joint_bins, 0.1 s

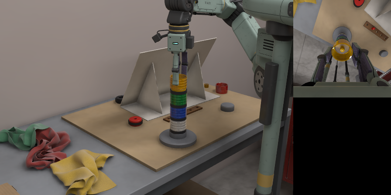R joints 23 115 -58 125 -51 99 70, 419 240 243, 0 0 -100, 68 -73 0, 54. Torso joints 584. Base. Camera -564 902 613, 82 -45 -35, -49 -87 -2

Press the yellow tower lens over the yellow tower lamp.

128 127 126 130 127 126 129 95 128 128 128 128
